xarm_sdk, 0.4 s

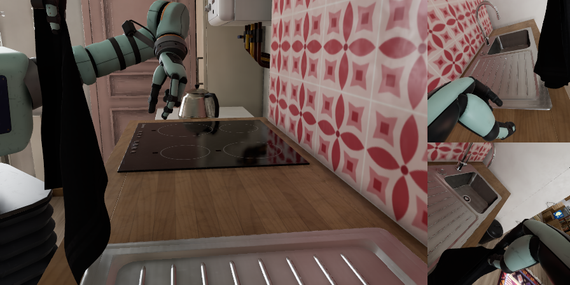R 510 8 347, 0 0 -100, 66 -75 0, 0, tips 12 33 104, 14 44 105, 5 38 52. L 472 208 206, -15 -39 -91, -98 19 8, 20, tips 12 -17 104, 13 -62 105, 5 -36 62. Camera 955 -233 323, -60 75 -27, 78 62 0
right.set_servo_cartesian([510.2, 8.1, 347.3, -179.8, 0.0, 41.7])
right.set_gripper_position(0)
right.move_thumb(12.1, 32.9, 104.0)
right.move_index(14.1, 44.1, 104.7)
right.move_middle(5.2, 38.3, 52.3)
left.set_servo_cartesian([471.8, 208.0, 206.5, 175.2, -24.5, -99.2])
left.set_gripper_position(206)
left.move_thumb(12.4, -17.1, 104.0)
left.move_index(12.7, -62.0, 105.5)
left.move_middle(5.2, -36.5, 62.5)

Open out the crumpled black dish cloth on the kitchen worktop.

right.set_servo_cartesian([519.6, -21.3, 347.8, -180.0, 0.0, 24.4])
right.move_thumb(15.5, 56.0, 93.1)
right.move_index(17.9, 23.2, 93.7)
right.move_middle(5.2, 38.3, 52.2)
left.set_servo_cartesian([481.9, 162.1, 197.1, 177.8, -33.6, -87.6])
left.move_thumb(11.9, -16.4, 104.3)
left.move_index(13.2, -62.0, 105.3)
left.move_middle(5.2, -36.5, 62.6)
